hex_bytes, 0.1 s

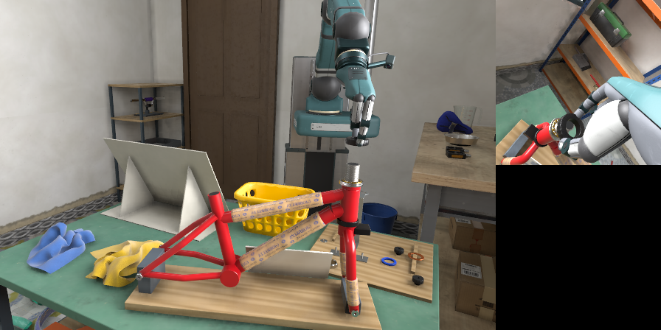R 219 122 695, 0 100 1, -14 1 -99, 22, tips 16 22 124, 16 73 125, 6 44 63. Base. Camera 1234, 0 26 97, 100 -2 0

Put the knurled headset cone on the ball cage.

7C88667B8801802813EE7800800800800800800800800800800800800
